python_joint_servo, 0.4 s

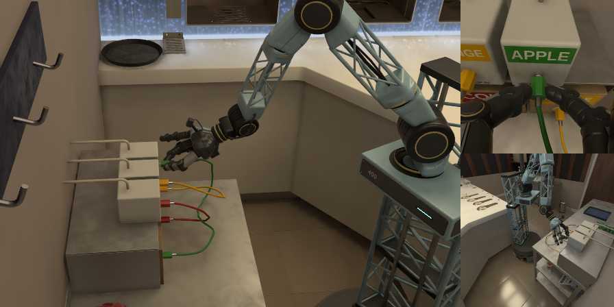R joints 33 40 -16 122 147 44 -67, 642 -483 1062, 76 -35 -55, -42 -91 -1, 13, tips 0 -18 175, 30 107 171, 0 19 177, -30 94 176. Torso joints 630. Base. Camera 1281 847 2105, -45 -69 -56, -85 52 4
arm.servo_j([0.570, 0.692, -0.279, 2.137, 2.558, 0.773, -1.165])
arm.gripper.move(0.013)
arm.move_thumb(0.000, -0.018, 0.175)
arm.move_index(0.030, 0.107, 0.171)
arm.move_middle(0.000, 0.019, 0.177)
arm.move_ring(-0.030, 0.094, 0.176)
torso.move(0.630)
base.move(0.000, 0.000, 0.000)

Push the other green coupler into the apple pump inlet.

arm.servo_j([0.564, 0.705, -0.275, 2.101, 2.559, 0.751, -1.151])
arm.gripper.move(0.000)
arm.move_thumb(0.000, 0.004, 0.165)
arm.move_index(0.030, 0.108, 0.171)
arm.move_middle(0.000, -0.019, 0.157)
